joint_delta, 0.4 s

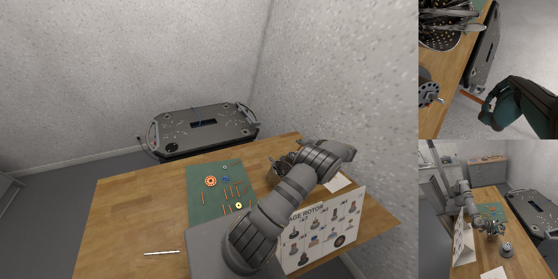R joints 66 52 -13 69 -99 -65 4, 373 -523 253, 54 -58 -61, 74 67 1, 0, tips 15 31 91, 16 47 92, 6 38 52. Torso joints 592. Base. Camera 17 133 817, 67 -21 -71, -30 -95 0

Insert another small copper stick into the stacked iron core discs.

R535638532414579535402500t501505497i501495497m500500500
